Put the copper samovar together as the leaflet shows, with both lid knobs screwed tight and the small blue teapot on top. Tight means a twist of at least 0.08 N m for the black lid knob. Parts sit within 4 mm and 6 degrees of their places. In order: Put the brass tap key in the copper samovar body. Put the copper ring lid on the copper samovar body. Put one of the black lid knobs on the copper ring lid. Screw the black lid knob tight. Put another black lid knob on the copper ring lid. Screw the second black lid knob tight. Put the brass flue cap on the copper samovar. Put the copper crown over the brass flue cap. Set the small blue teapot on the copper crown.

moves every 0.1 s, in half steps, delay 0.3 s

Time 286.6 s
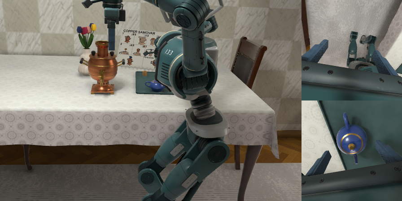C522 R522655722499600500496500600110e586567701 L471566528500600500491500600110e532530489

R500530500
R500532500
R502534499
R502532499
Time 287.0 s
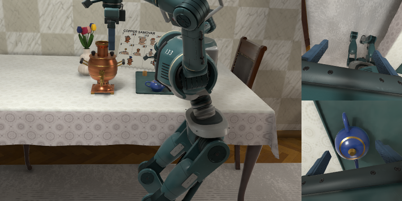C522 R521662722499600500496500600110e584569704 L471566528500600500491500600110e532530489

R500526500
R498518501e497512508
R498510501
hold
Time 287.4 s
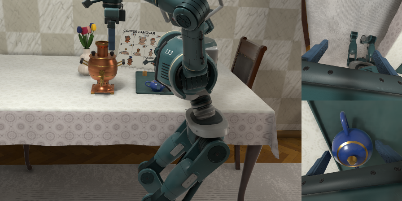C522 R522668722499600500496500600110e582570706 L471566528500600500491500600110e532530489

hold
hold
R500500500500500500495
hold
R500500500500500500495
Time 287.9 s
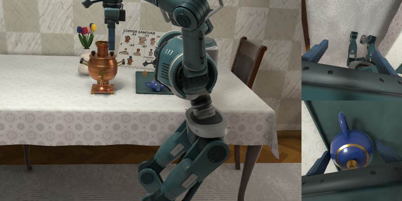C522 R521670722499600500496500600110e582572708 L471566528500600500491500600110e532530489

hold
R500500500500500500495
hold
R500500500500500500495
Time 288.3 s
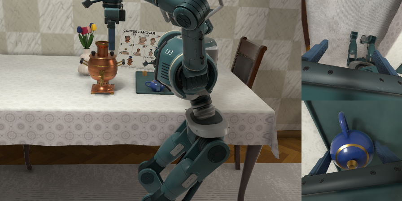C522 R521670722499600500496500600100e581572708 L471566528500600500491500600110e532530489

hold
hold
hold
R500500500500500500495
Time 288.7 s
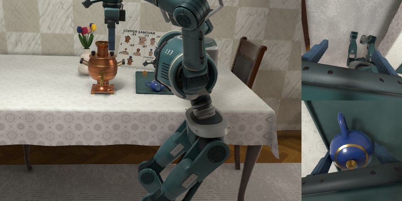C522 R521670722499600500496500600093e581572708 L471566528500600500491500600110e532530489

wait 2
R500484500
R498464501
R497446503
R497436503
R493432503e516486481
R489434504
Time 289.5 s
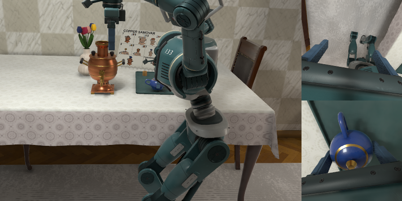C522 R521666722499600500496500600093e582571706 L471566528500600500491500600110e532530489

R484434504
R482434505
R480432503
R481430505
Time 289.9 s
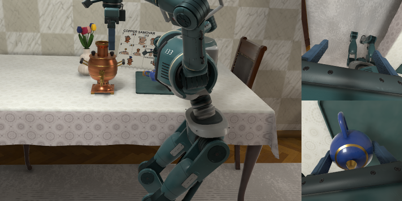C522 R519652723499600500496500600093e585567703 L471566528500600500491500600110e532529489

R482428503e497492497
R482428503
R479430502e497514510
R477434502e493534522
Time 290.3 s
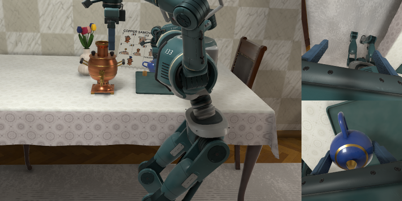C522 R515638724499600500496500600093e585563701 L471566528500600500491500600110e532529489

R472438500e486536529
R467442498
R459450494500498500500
R454456492
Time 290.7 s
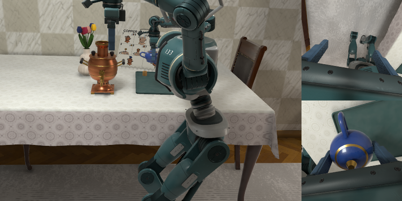C522 R511623724499600500496500600093e584566703 L471566528500600500491500600110e532530489

R451456491500498500500
R451454491500498500500
R451452489e452480519
R451452491500498500500
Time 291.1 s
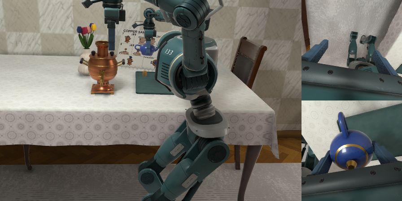C522 R503613723499600500495500600093e578566708 L471566528500600500491500600110e532530489

R452452493500498500500
R452452497e450476511
R451452495500498500500e451462500
R450452494e452454493
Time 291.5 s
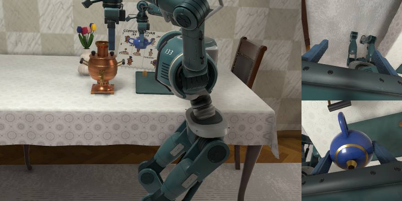C522 R492603721500600500493500600093e567563713 L471566528500600500491500600110e532530489

R447456491501498502500
R443464492
R440478493
R435488493500500500500
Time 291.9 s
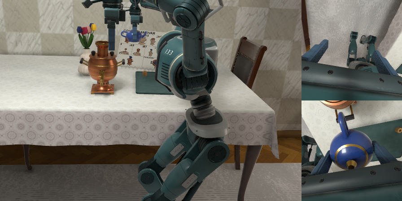C522 R482593720500600500492500600093e557556713 L471566528500600500491500600110e532530489

R433494494
R431498494
R432498492
R435496489
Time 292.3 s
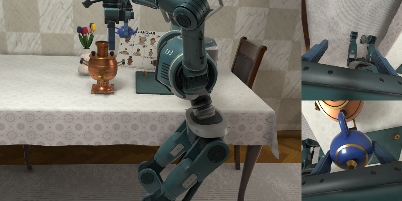C522 R469589718500600500492500600093e544552714 L471566528500600500491500600110e532530489

R435494487
R434494489
R432500492
R435508493
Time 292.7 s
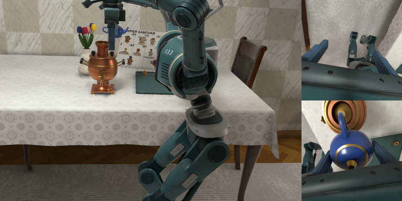C522 R455589717500600500492500600093e531549712 L471566528500600500491500600110e532530489

R448514494
R464516497
R482510498
hold
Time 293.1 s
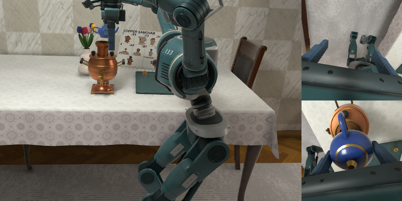C522 R442590715500600500492500600093e517545707 L471566528500600500491500600110e532530489

hold
hold
hold
R501500497
R500502494
